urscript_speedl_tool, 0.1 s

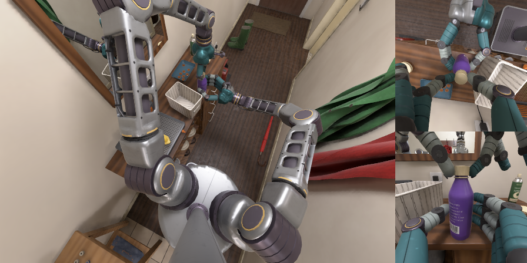R 39 932 749, -90 0 43, 43 0 90, 59, tips 0 -46 232, 37 43 234, 0 42 234, -37 41 234. L 30 817 755, 0 100 0, -26 0 -97, 30, tips 0 30 231, 37 -154 215, 0 -28 234, -37 -149 219. Camera 1020, 0 92 39, 100 0 0

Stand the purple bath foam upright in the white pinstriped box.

speedl(in_tool([0.000, 0.000, 0.000, 0.00, 0.00, 0.00]), a=5) # right
rq_move(199) # right
set_thumb([0.000, 0.000, 0.000]) # right
set_index([0.000, 0.000, 0.000]) # right
set_middle([0.000, 0.000, 0.000]) # right
set_ring([0.000, 0.000, 0.000]) # right
speedl(in_tool([0.000, 0.000, 0.000, 0.00, 0.00, 0.00]), a=5) # left
rq_move(236) # left
set_thumb([0.000, 0.000, 0.000]) # left
set_index([0.000, 0.021, 0.022]) # left
set_middle([0.000, 0.000, 0.000]) # left
set_ring([0.000, 0.018, 0.011]) # left
